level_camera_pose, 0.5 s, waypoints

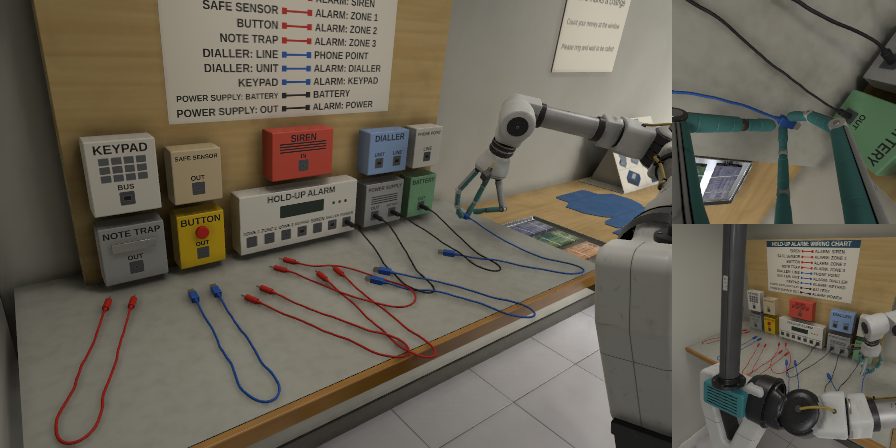R 380 443 1170, -18 94 29, -49 -34 80, 16, tips 0 -19 167, 12 5 201, -11 4 201. Base. Camera 495, 2 39 92, 100 -5 0
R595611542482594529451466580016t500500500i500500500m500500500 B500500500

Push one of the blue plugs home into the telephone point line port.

R579578546481594529448465578002i487497496m513498496
